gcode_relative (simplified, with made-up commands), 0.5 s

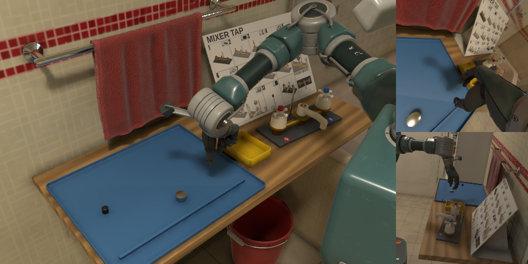R 464 -164 91, 0 0 -100, 33 -94 0, 37, tips 15 21 125, 24 73 126, 6 72 125, -10 41 66, -21 39 60. Base. Camera 49 486 698, 48 -67 -57, -81 -58 1

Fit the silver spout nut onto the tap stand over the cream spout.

G91 G1 X18.5 Y75.1 Z-28.1 A-0.1 B-0.1 C5.6 S36.6
